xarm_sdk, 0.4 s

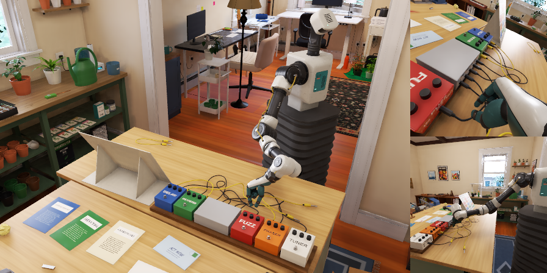R 360 -625 60, 21 -20 -96, -83 -55 -7, 0, tips 15 37 125, 16 58 127, 6 43 74, -10 40 66, -21 39 59. Base. Camera 1299 -1405 1051, -76 43 -48, 49 87 0
arm.set_servo_cartesian([360.1, -625.2, 59.8, -175.8, -16.5, -57.5])
arm.set_gripper_position(0)
arm.move_thumb(14.6, 36.6, 124.7)
arm.move_index(15.6, 58.3, 126.7)
arm.move_middle(6.3, 43.3, 73.7)
arm.move_ring(-9.6, 40.4, 65.9)
arm.move_little(-21.3, 39.2, 59.5)
base.move(0.0, 0.0, 0.0)

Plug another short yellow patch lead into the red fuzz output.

arm.set_servo_cartesian([369.7, -598.0, 75.6, -175.6, -17.6, -43.5])
arm.set_gripper_position(102)
arm.move_thumb(15.0, 27.9, 124.2)
arm.move_index(14.6, 65.5, 125.8)
arm.move_middle(6.6, 43.3, 73.2)
arm.move_ring(-9.6, 40.7, 65.2)
arm.move_little(-21.2, 39.3, 59.5)
base.move(0.1, 0.1, 0.0)
